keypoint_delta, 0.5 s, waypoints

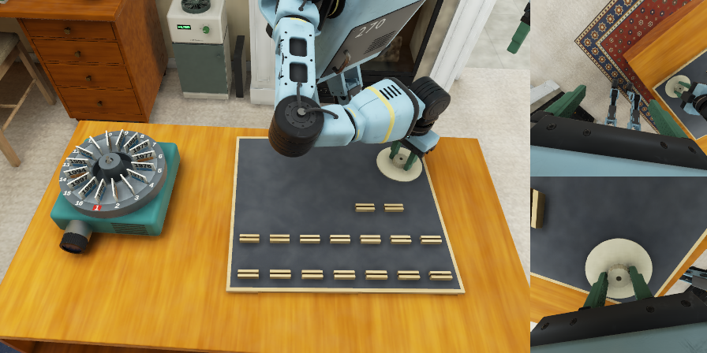R 349 790 653, 0 100 0, -60 0 80, 38. L 605 534 802, 0 100 0, -83 0 -56, 110. Base. Camera 818, 0 80 60, 100 0 0

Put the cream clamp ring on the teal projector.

R499495501496500506506500494 L500500500 B500500500
